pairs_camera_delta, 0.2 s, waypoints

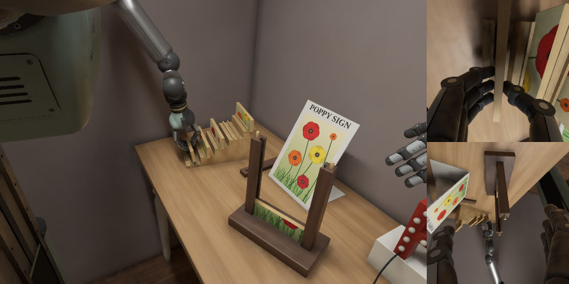R 350 12 495, -51 48 71, -58 43 -70, 126, tips 0 -75 145, 23 74 147, 0 74 147, -23 74 147. L -94 5 1053, 17 81 56, 95 -28 12, 7, tips 0 14 145, 23 -12 146, 0 -11 147, -23 -11 147. Base. Camera 1399, 0 -85 -53

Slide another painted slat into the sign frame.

R: position x=+0 y=+0 z=+0 | L: position x=-1 y=-20 z=-12 rotation rx=+0.0 ry=-0.1 rz=+0.0 grip=-7 thumb thumb_x=+0 thumb_y=-14 thumb_z=-6 index index_x=+0 index_y=+5 index_z=-2 middle middle_x=+0 middle_y=+9 middle_z=-3 ring ring_x=+0 ring_y=+7 ring_z=-3 | base forward=+0 left=+0 turn_left=+0.0
